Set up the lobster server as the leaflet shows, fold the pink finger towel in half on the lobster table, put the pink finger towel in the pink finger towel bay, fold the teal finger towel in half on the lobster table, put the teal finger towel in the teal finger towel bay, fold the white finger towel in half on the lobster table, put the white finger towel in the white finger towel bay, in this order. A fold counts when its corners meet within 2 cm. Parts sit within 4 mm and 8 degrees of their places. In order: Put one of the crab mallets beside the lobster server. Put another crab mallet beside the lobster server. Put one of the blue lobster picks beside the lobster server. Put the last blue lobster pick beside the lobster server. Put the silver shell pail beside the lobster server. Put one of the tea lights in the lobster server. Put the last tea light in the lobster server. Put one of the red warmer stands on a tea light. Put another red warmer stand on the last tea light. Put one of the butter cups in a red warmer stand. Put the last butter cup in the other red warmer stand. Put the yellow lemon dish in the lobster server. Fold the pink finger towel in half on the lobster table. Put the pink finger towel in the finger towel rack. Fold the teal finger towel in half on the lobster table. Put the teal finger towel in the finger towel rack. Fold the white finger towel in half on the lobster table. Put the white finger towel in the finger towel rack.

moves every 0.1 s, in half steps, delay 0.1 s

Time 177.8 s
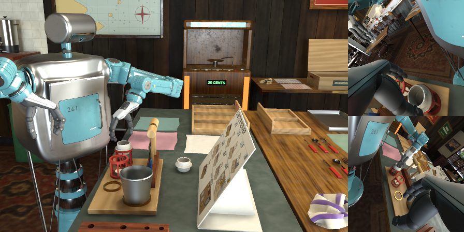C517 R400586486500600500576500565050t516514625i521580626m504579625e317556479 L449610561501600500562499578080t515501624i521406625m504406625e499577639

L549424508500486500500
L558428507501482502500
L562434508501482502500
L570446505500480500500
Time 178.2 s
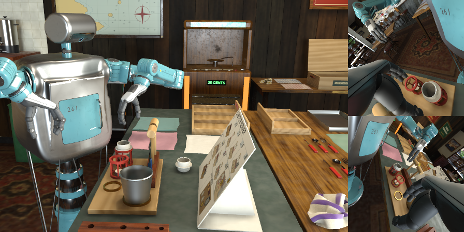C517 R400586486500600500576500565050t516514625i521580626m504579625e317556479 L460594562501600500553500585080t515501624i521406625m504406625e501569644

L580462504500478500500
L587478501500478500500
L591488500500478500500
L592494497500478500500e499488515
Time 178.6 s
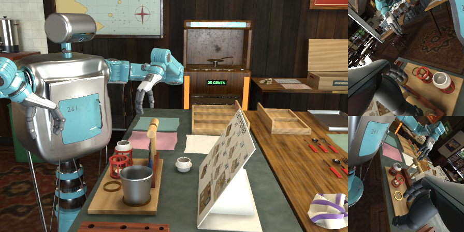C517 R400586486500600500576500565050t516514625i521580626m504579625e317556479 L477587563500600500540500592080t515501624i521406625m504406625e501567649

L590496498499478498500
L590498498499478498500
L588506497501478497500
L573532491502480499500
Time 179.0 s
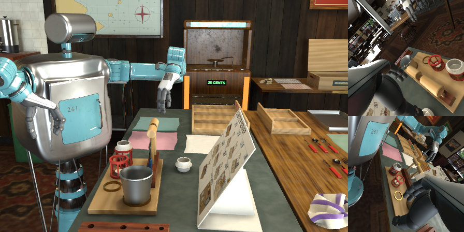C517 R400586486500600500576500565050t516514625i521580626m504579625e317556479 L497586562500600500524500597080t515501624i521406625m504406625e501566650

L557558486500484500500
L537578485499488498500
L523586486499490498500
L514590486499492498500
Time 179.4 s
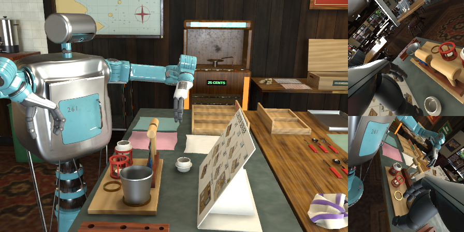C517 R400586486500600500576500565050t516514625i521580626m504579625e317556479 L507599559500600500513500599080t515501624i521406625m504406625e500572650

L512590487499494498500
L509588490500496500500e494528502
L507582495500496500500
L504568499
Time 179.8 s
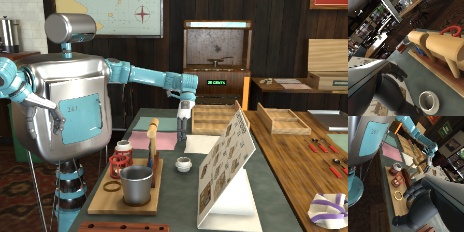C517 R400587486500600500576500565050t516514625i521580626m504579625e317556479 L510618557500600501509499600080t515501624i521406625m504406625e499578650

L502556499
L503542501
L501530502
L501522502
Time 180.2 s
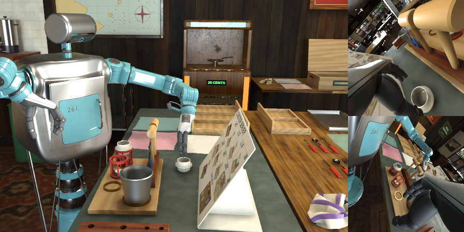C517 R400586486500600500576500565050t516514625i521580626m504579625e317556479 L511629557500600501508499600080t515501624i521406625m504406625e498582650

L500518500
L500514500
L500510500
hold
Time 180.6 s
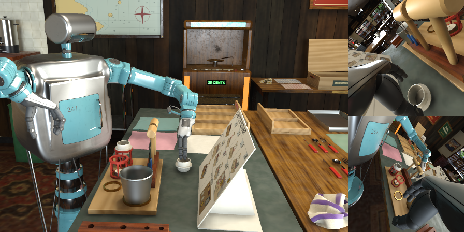C517 R400586486500600500576500565050t516514625i521580626m504579625e317556479 L511633557501600500508500600080t515501624i521406625m504406625e497584650

hold
hold
L500506500
L500510500
L500518500
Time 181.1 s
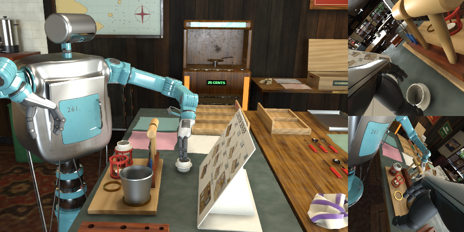C517 R400586486500600500576500565050t516514625i521580626m504579625e317556479 L511634557501600500508499600080t515501624i521406625m504406625e497584650

L499522498
L499524498
L499524498
L500520500
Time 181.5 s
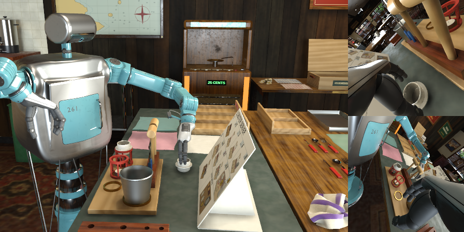C517 R400586486500600500576500565050t516514625i521580626m504579625e317556479 L510638557501600500508500600080t515501624i521406625m504406625e496586649

L500514500
L500508500
hold
hold
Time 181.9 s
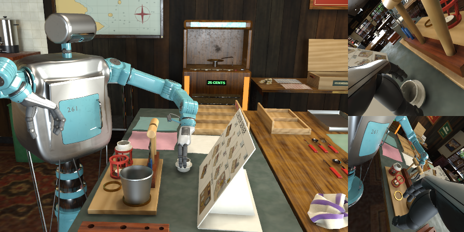C517 R400586486500600500576500565050t516514625i521580626m504579625e317556479 L510641557501600500508500600080t515501624i521406625m504406625e496587649

hold
Lt500495500i500505500m500505500
hold
Lt500495500i500505500m500505500
Lt500495500i500505500m500505500
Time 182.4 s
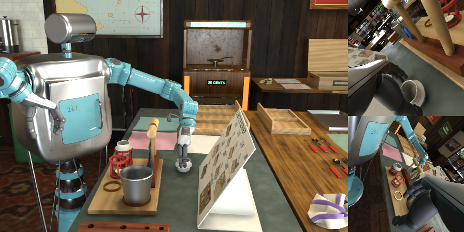C517 R400586486500600500576500565050t516514625i521580626m504579625e317556479 L510641557501600500508500600071t515496624i521411625m504411625e496587649

Lt500495500i500505500m500505500
Lt500495500i500505500m500505500
Lt500495500i500505500m500505500
Lt500495500i500505500m500505500
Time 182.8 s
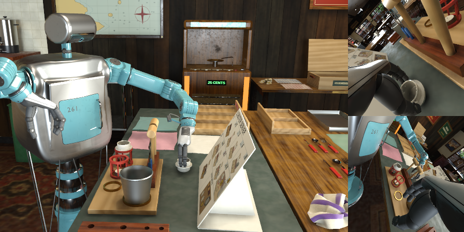C517 R400586486500600500576500565050t516514625i521580626m504579625e317556479 L510641557501600500508500600059t515491624i521417625m505417625e496587649

Lt500495500i500505500m500505500
Lt500496500i500505500m500505500
Lt500496500i500505500m500505500
Lt500501500i500505500m500501500
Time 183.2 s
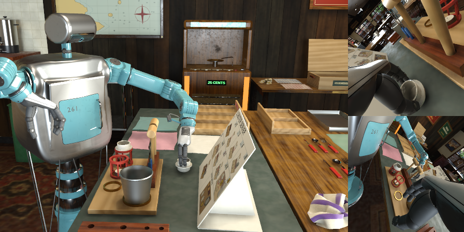C517 R400586486500600500576500565050t516514625i521580626m504579625e317556479 L510641557501600500508500600050t515487624i521423625m505422626e496587649

Lt500498500i500501500
Lt501492499i500503499m500502499
Lt501487499i500505499m500504499
Lt501487499i500507499
Lt500487499i500508499m500506499
L500498500
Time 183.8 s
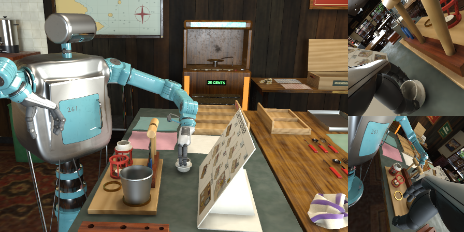C517 R400586486500600500576500565050t516514625i521580626m504579625e317556479 L510641557501600500508500600047t515485624i521424625m504423625e496587649

L500496500
L500492500
L500486500
L500480500
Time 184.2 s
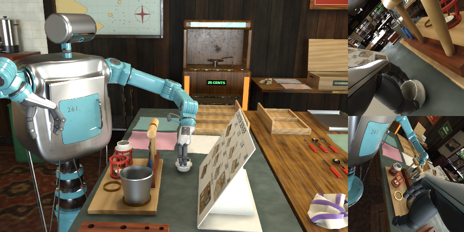C517 R400586486500600500576500565050t516514625i521580626m504579625e317556479 L510640557501600500508500600047t515486625i521424625m504423625e496587649

L500470500
L500460500
L500446500
L502430499
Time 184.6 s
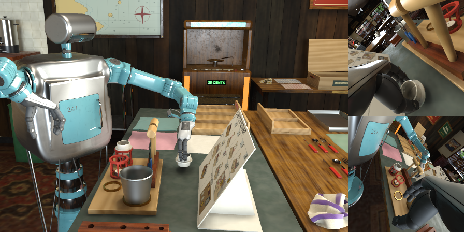C517 R400586486500600500576500565050t516514625i521580626m504579625e317556479 L510633557501600500508500600047t515486625i521424625m504423625e497584650

L500418500e510462499
L499412498e510458499
L495408498500502500500
L490410497500506500500
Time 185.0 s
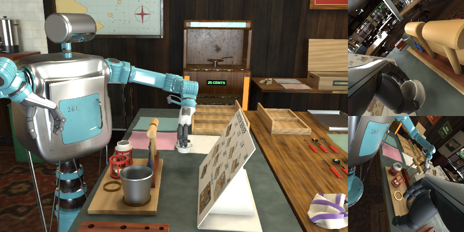C517 R400586486500600500576500565050t516514625i521580626m504579625e317556479 L510615557501600500508500600047t515486625i521424625m504423625e499576649

L487410494500508500500
L483412493501508502500
L481410494501508502500
L478412491500510500500
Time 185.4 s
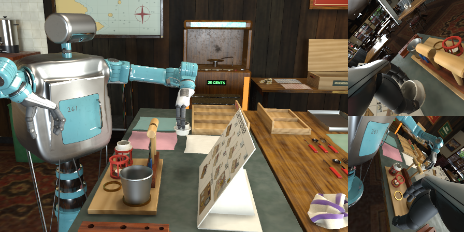C517 R400586486500600500576500565050t516514625i521580626m504579625e317556479 L507596556500600500514500599047t515486625i521424625m504423625e501569645

L463422485498514501500
L447436481500516500500
L430460476500518500500e501476466
L420482471500518500500e499486468
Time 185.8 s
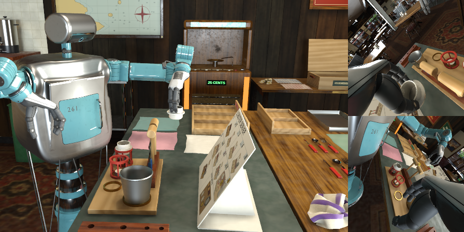C517 R400586486500600500576501565050t516514625i521580626m504579625e317556479 L498581552501600500524500597047t515486625i521424625m504423625e501563639

L415494471500518500500e498494465
L413498471501518502500e497498461
L413498471501518502500
L413498471500518500500
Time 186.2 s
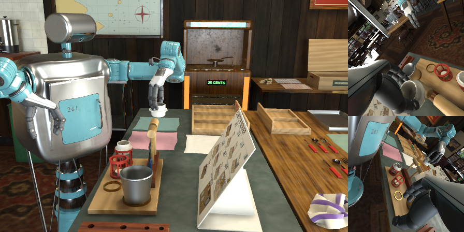C517 R400586486500600500576501565050t516514625i521580626m504579625e317556479 L480580546500600500537500593047t515486625i521424625m504423625e500562630

L414498473498518501500
L414504473498518501500
L420522473501516502500
L429544474501514502500
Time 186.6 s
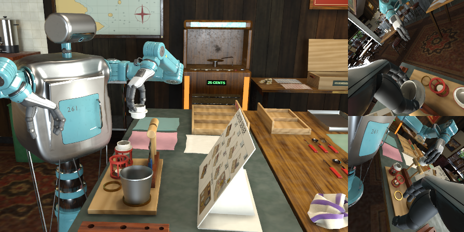C517 R400586486500600500576501565050t516514625i521580626m504579625e317556479 L462580540501600500549500587047t515486625i521424625m504423625e498562620

L445564477500512500500
L459576480498508501500t502487498m500505499e492536484
L469582485498504501500
L474582488500504500500
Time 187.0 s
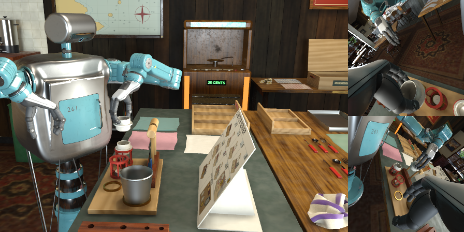C517 R400586486500600500576500565050t516514625i521580626m504579625e317556479 L451594536500600500555500583047t515485624i521424625m504423625e496570615

L482572491
L490560497
L497546499
L500536500
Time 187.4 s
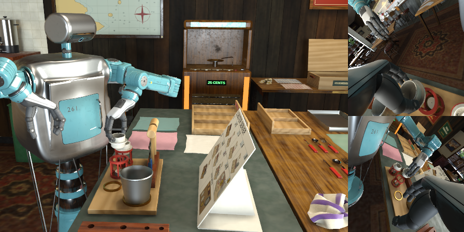C517 R400586486500600500576500565050t516514625i521580626m504579625e317556479 L447609534500600500556500583047t516485624i521424625m504423625e495577615

L502528499
L500522500
L500516500
L500514500t500488498
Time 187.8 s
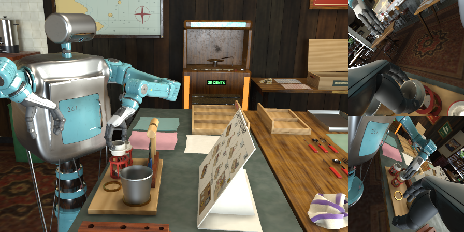C517 R400586486500600500576500565050t516514625i521580626m504579625e317556479 L447615534500600500556500583047t516485624i521424625m504423625e494580616

L500512500
L500508500
hold
hold
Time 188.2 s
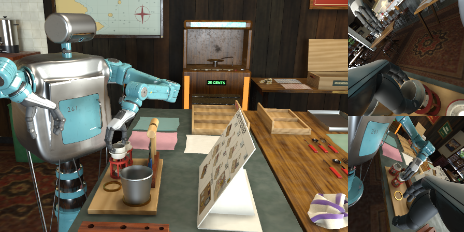C517 R400586486500600500576500565050t516514625i521580626m504579625e317556479 L447617534500600500556500583047t516485624i521424625m504423625e494581616

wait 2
L501500502499500498500
L501502502
L501502502499500498500
L503502501
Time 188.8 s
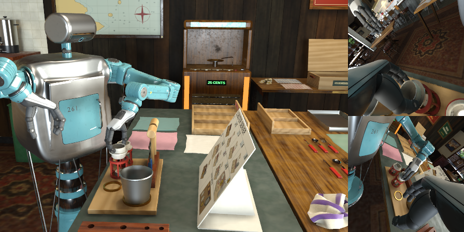C517 R400586486500600500576500565050t516514625i521580626m504579625e317556479 L447617534501600500556500583047t516485624i521424625m504423625e494581616

hold
L500502500
L500506500
L500508500
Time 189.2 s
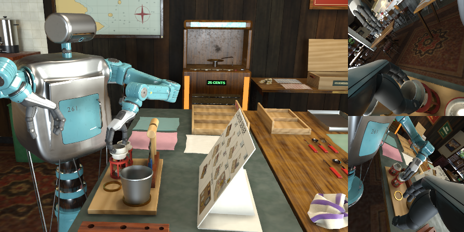C517 R400586486500600500576500565050t516514625i521580626m504579625e317556479 L448618535501600499556500583047t516485624i521424625m504423625e494581617

L500506500
L500504500
L500506500
L500508500t499488499
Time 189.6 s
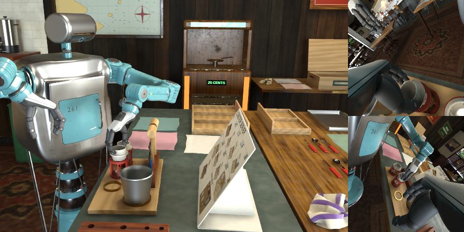C517 R400586486500600500576500565050t516514625i521580626m504579625e317556479 L448619535501600499556500583047t516485624i521424625m504423625e494582617

L498508501
L498508501
L500510500
L500510500
